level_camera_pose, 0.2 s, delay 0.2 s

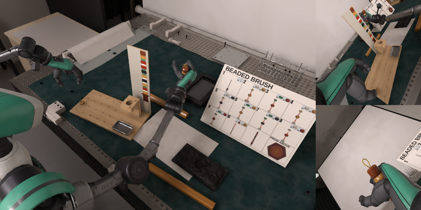R 107 611 874, -24 -33 91, 91 -39 10, 18, tips 16 9 124, 20 42 64, 5 40 65, -14 38 64, -19 22 70. L -392 673 790, 0 100 0, -93 0 -36, 56, tips 15 -11 124, 24 -82 125, 6 -82 125, -10 -40 66, -21 -39 59. Base. Camera 1706, 0 72 70, 100 1 0
R527653469476467591591461510018t500500500i500500500m500500500r500500500l500500500 L402668448500600500407500464056t500500500i500500500m500500500r500500500l500500500 B500500500

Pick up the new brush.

R527653469476467591591461510014t500503500i501500499m500500498r500499500l503501500 Lr499500499
